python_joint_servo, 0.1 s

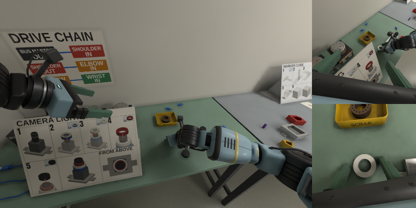R joints 77 34 -78 105 -146 70 57, 545 -110 16, 54 15 -83, 27 -96 1, 73. L joints 89 57 -42 133 77 -76 -161, 456 168 336, 59 -51 -63, -73 -67 -14, 110. Torso joints 464. Base. Camera 163 -3 546, 80 -3 -60, -4 -100 0
right.servo_j([1.341, 0.600, -1.365, 1.837, -2.545, 1.222, 1.001])
right.gripper.move(0.073)
left.servo_j([1.553, 0.989, -0.727, 2.314, 1.346, -1.326, -2.802])
left.gripper.move(0.110)
torso.move(0.464)
base.move(0.000, 0.000, 0.000)

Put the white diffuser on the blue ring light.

right.servo_j([1.342, 0.601, -1.364, 1.838, -2.544, 1.224, 1.001])
right.gripper.move(0.045)
